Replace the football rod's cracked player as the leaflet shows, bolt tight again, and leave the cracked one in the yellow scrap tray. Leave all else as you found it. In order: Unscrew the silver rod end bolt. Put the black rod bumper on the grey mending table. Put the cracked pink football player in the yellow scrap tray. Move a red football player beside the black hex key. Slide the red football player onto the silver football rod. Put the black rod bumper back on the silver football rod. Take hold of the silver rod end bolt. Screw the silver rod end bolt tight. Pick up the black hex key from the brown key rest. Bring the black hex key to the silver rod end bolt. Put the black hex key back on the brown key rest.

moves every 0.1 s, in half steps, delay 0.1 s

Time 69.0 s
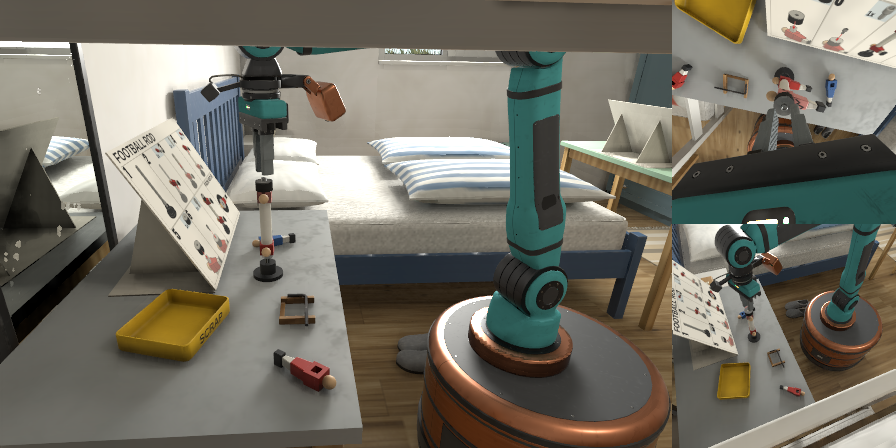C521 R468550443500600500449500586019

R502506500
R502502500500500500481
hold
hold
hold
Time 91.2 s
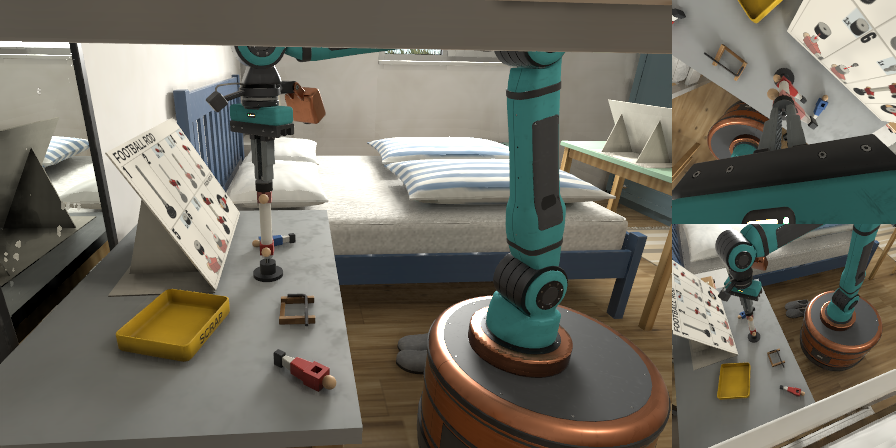C521 R468552443501600500407501538009

R504496499500366500500
R504496499500366500500
R504496499498366500500
R506496499498366500500
R506496501498366500500
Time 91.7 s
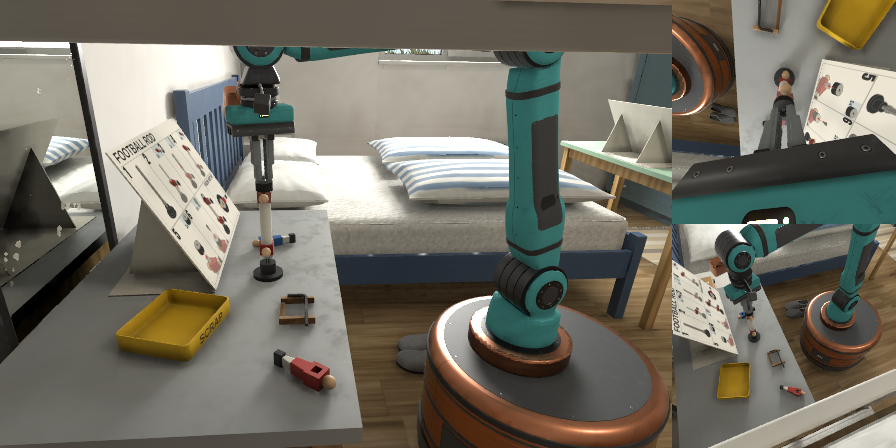C521 R468552443501600501420501440009

R506496501498366500500
R506496501500364500500
R506496501500364500500
R506496501500366498500
R506496501500366498500
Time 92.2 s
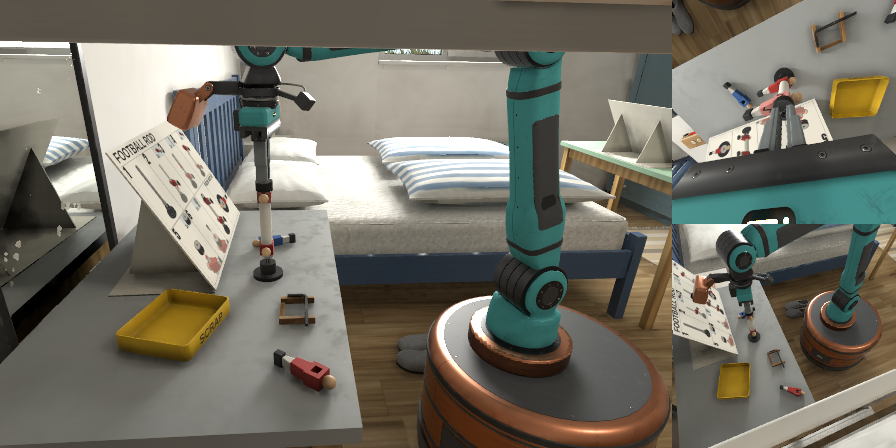C521 R468552442499600501512501401009

R507496503500366498500
R507496503500366498500
R505496503500366498500
R505496503500366498500
R505496503500366498500
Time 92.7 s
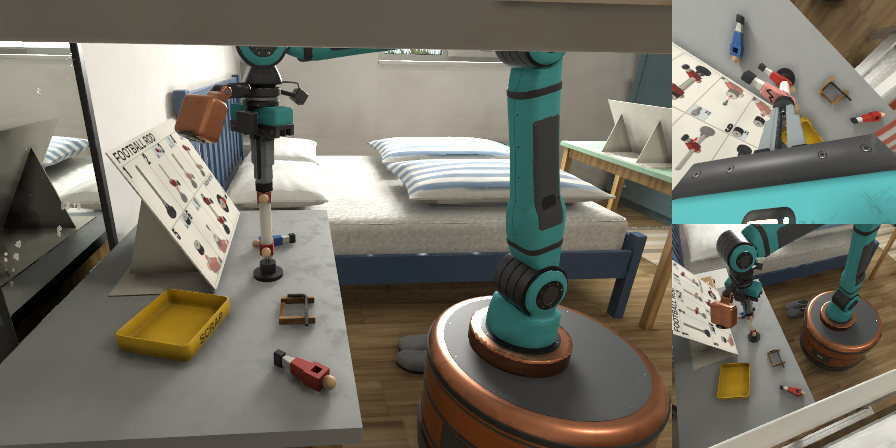C521 R468552442499600500592501460009

R505496503500366498500
R505496503502364498500
R505498503502364498500
R505498503502366498500
R505498503502366498500
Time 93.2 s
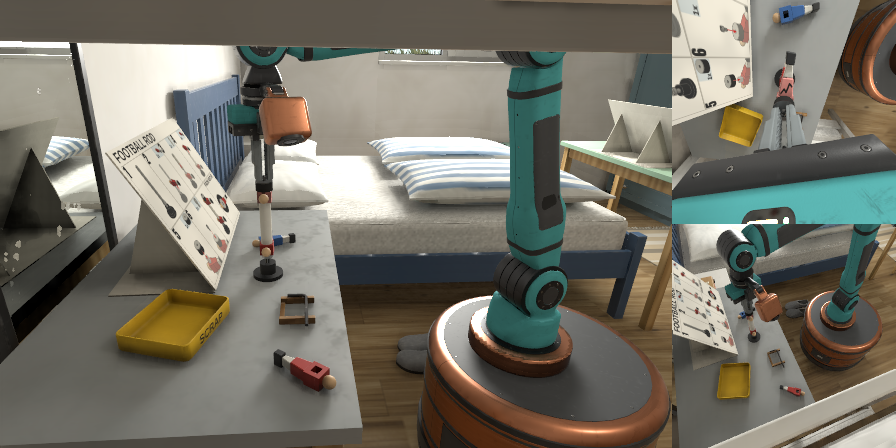C521 R468552442499600499581501559009

R505496503502366500500
R505498503502366500500
R505498503502374500514
R505498503502412498511
R502496502502456500500
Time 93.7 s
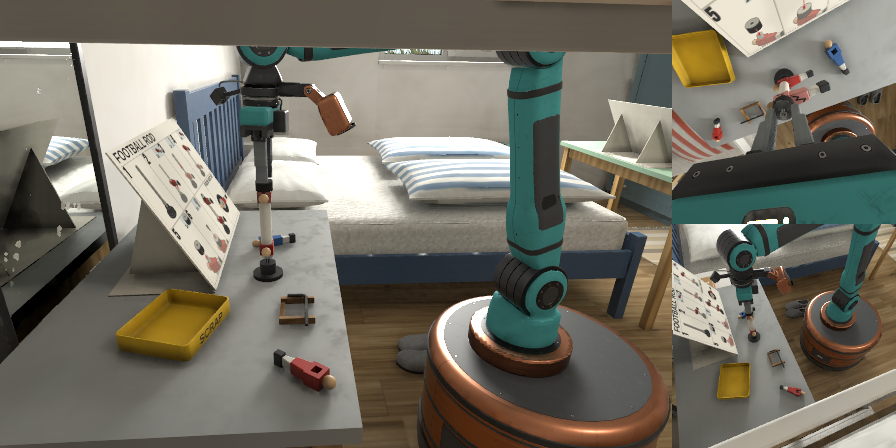C521 R468552442500600499497501600020

hold
R502498502500506500500
R502498502500546500500
R502498502500588500500
R502496502500620500500
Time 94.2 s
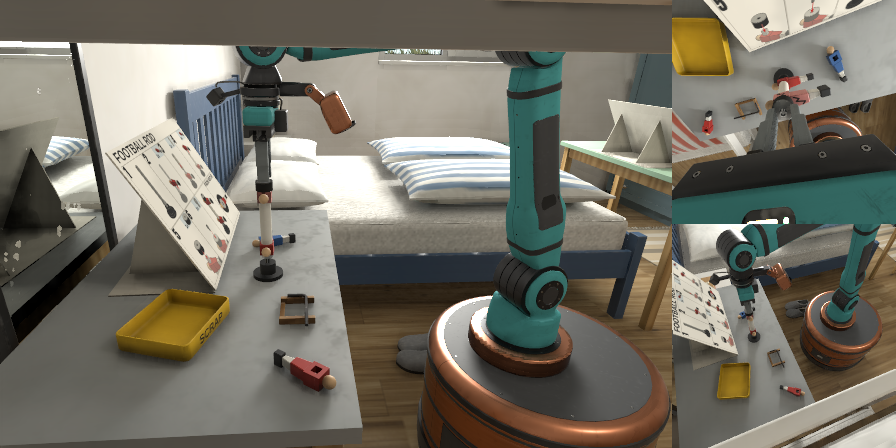C521 R468552442500600500515500599020

R502496502500630500500
R502496502500632500500
R502498500500630500500
R502498502498630500500
R502498502498630502500
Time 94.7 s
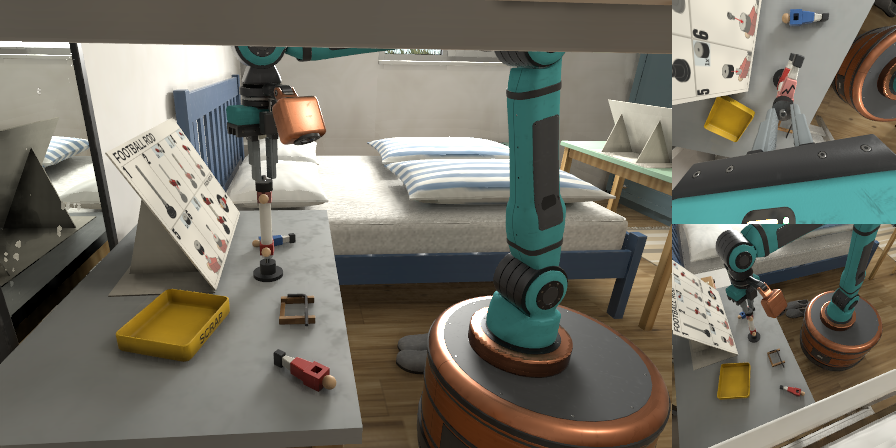C521 R468552442500600500592500540020

R503498504498632502500
R502498502500632502500
R502498502500632500500
R500496500500630500500
R502496502500630502500
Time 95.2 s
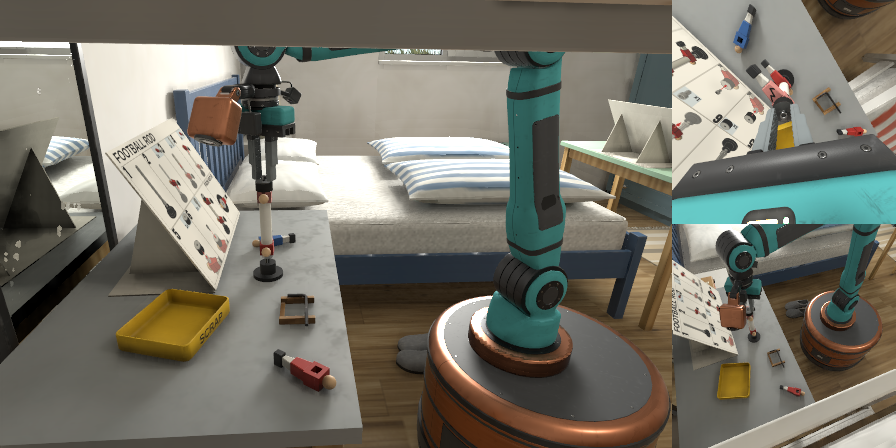C521 R468552442500600500582500443020

R502496502500630502500
R502498502500630502500
R502498502500630500500
R502498502500632500500
R502496502500632500500
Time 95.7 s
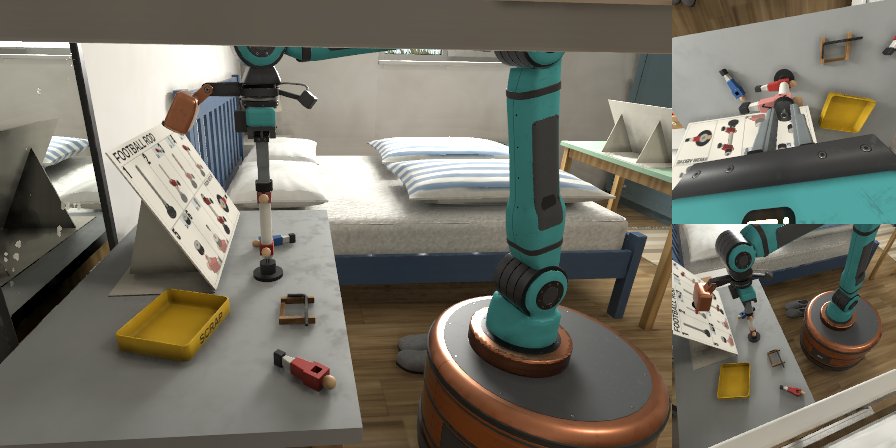C521 R468552442500600500496500400020

R502496502500632502500
R502496502502630500500
R502496502502630500500
R502498502500630500500
R502498502500630500500
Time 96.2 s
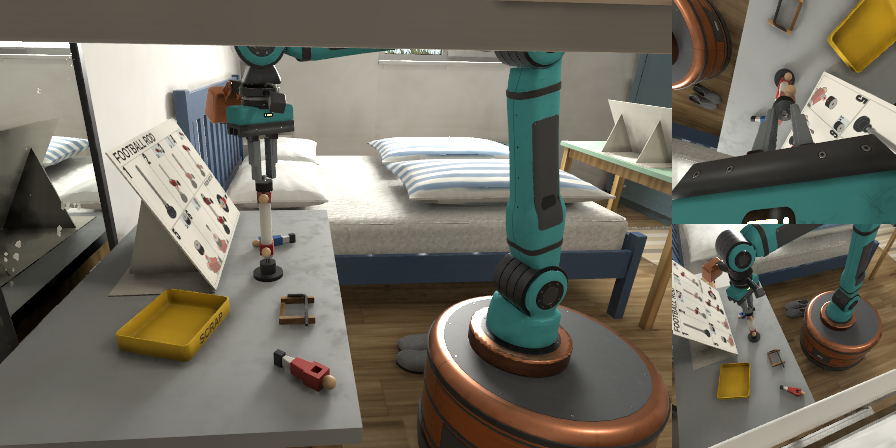C521 R468552442500600500413500451020

R502498502500630500500
R502498502500632498500
R502498502500624500500
R502496502500586500500
R502496502500542500500
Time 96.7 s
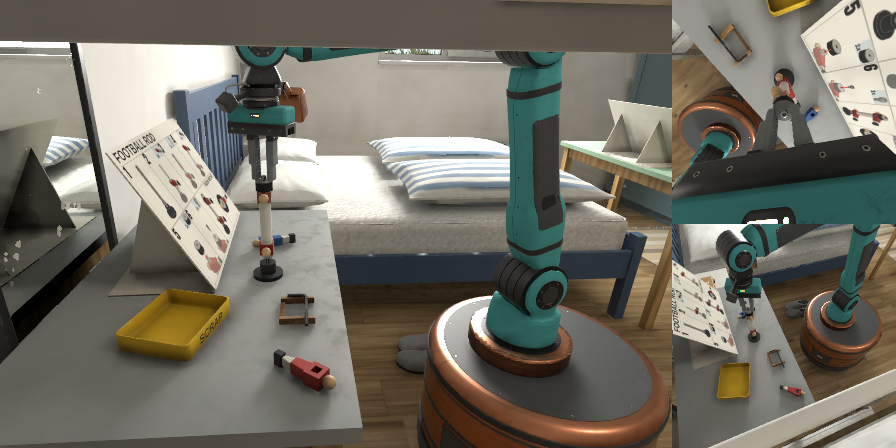C521 R468552443500600500409500542020

hold
hold
hold
R502496502500500500480
hold
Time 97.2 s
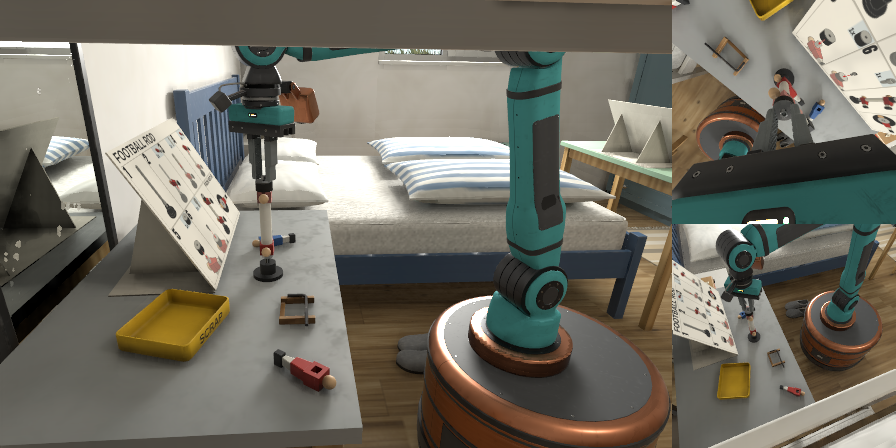C521 R468552443500600500411500546009

hold
hold
R502498502500492500500
R502498502500454500500
R502498502500412500500
R502496502500382500500
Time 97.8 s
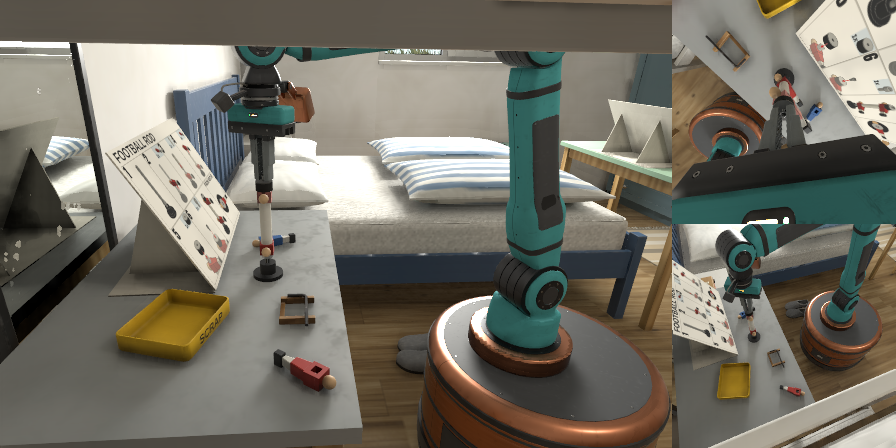C521 R468552443500600500403501524009

R504496499500372500500
R504498501500370500500
R504498501500368500500
R504498501500368500500
R506496501498368500500
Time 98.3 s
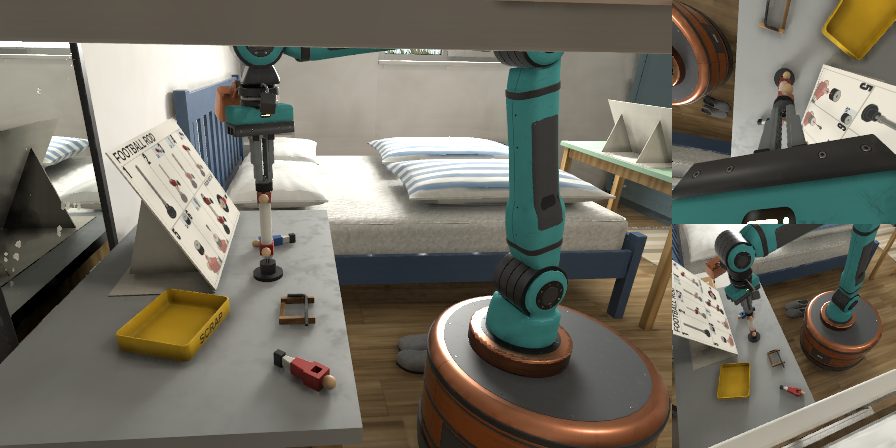C521 R468552442500600501428501431009

R506498501498370500500
R506498501498370500500
R506498501500370500500
R507498503500368498500
R507498503500368498500
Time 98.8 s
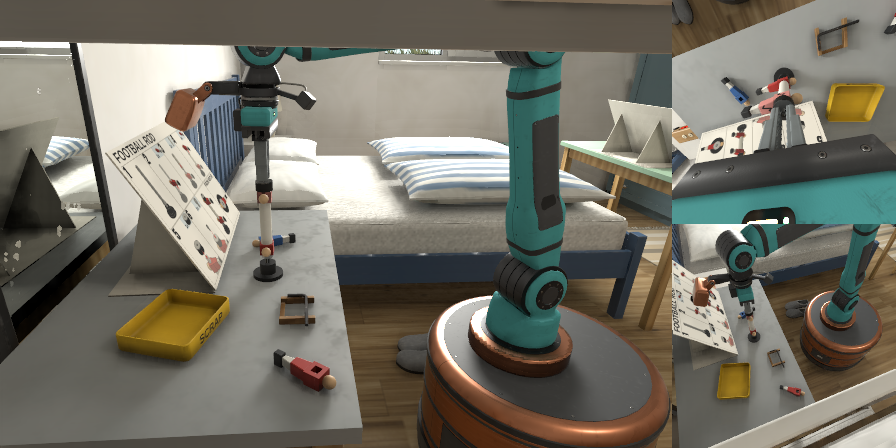C521 R468552442499600501520501402009

R507498503500370498500
R507498503500370498500
R507498503500370498500
R507498503500368498500
R505498503500370498500
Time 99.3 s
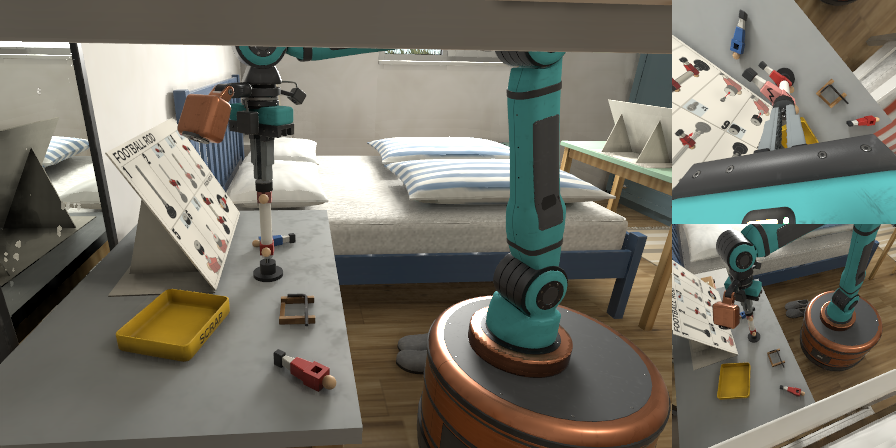C521 R468552442499600500594501465009

R505498503502370498500
R503498504502370500500
R503498504502368500500
R503496504500368500500
R503496504502370498500
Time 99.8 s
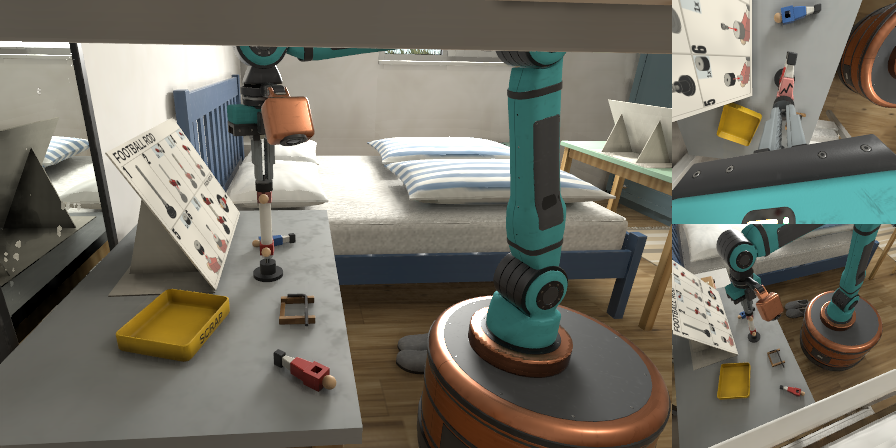C521 R468552442499600499579501562009

R502496502502370498500
R502498502502370500500
R502498502500376500514
R502496502500414500511
R502496502
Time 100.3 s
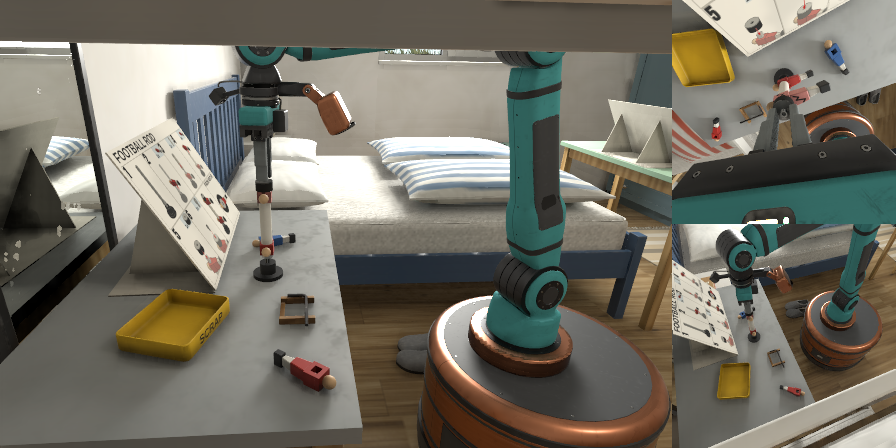C521 R468552442500600499497501600020

hold
R502498502500504500500
R502498502500530500500
R502496502500558500500
R502496502500580500500
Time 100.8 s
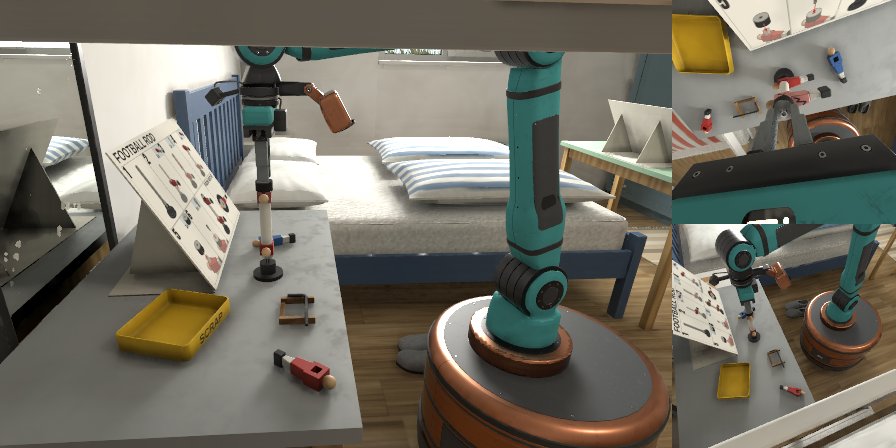C521 R468552442500600499507501600020

R502496502500582500500
R502498502500558500500
R502498502500530500500
hold
hold
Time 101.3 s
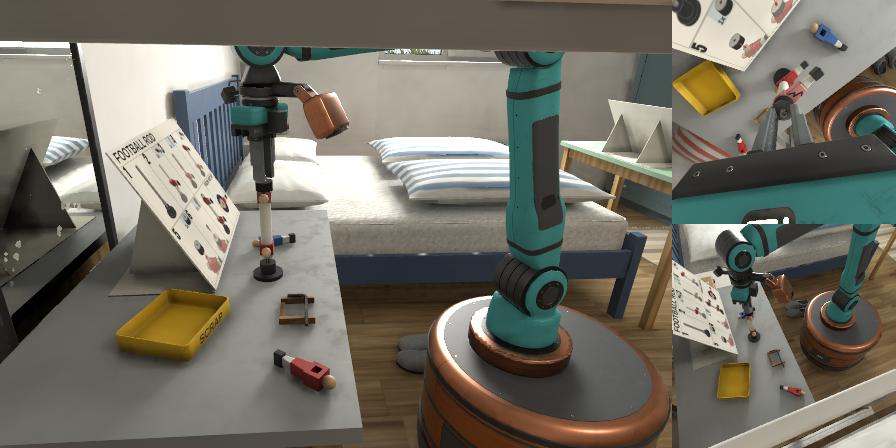C521 R468552442500600500545500589020

hold
R502496502500498502481
hold
hold
hold
R502498502500496500500
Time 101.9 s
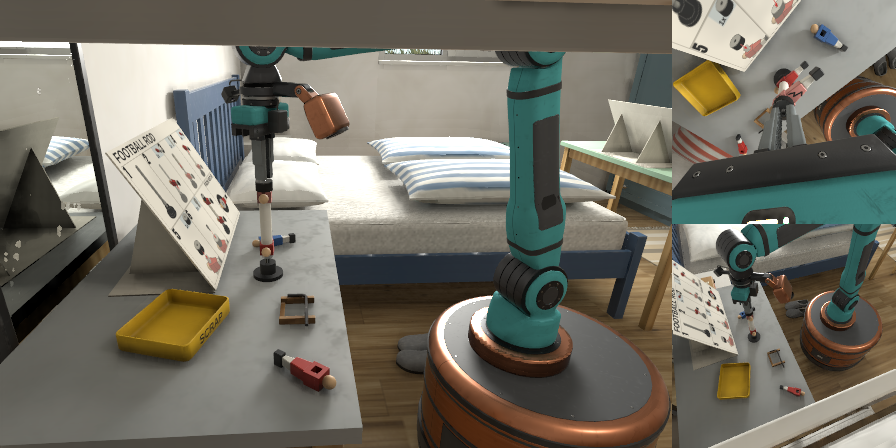C521 R468551442500600500545500589009

R502498502500470500500
R502498502500442500500
R502496502500420500500
R502496502500418500537
R502496502500442500500
